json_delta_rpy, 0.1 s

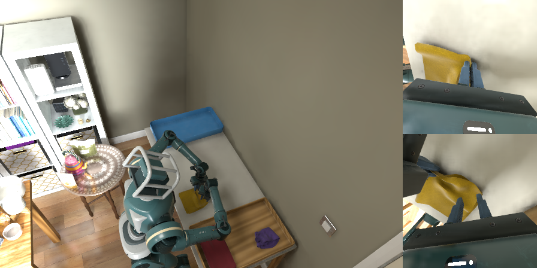R 388 84 809, -12 13 -98, 80 -58 -17, 31. L 370 193 775, -21 -8 -97, 97 9 -22, 4. Base. Camera -37 -758 2451, 27 62 -73, 93 -36 4

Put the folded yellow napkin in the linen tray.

{"right": {"position": {"x": 4.0, "y": -2.1, "z": 2.5}, "rotation": {"roll": 1.1, "pitch": 2.0, "yaw": 1.2}, "grip": 0.30}}
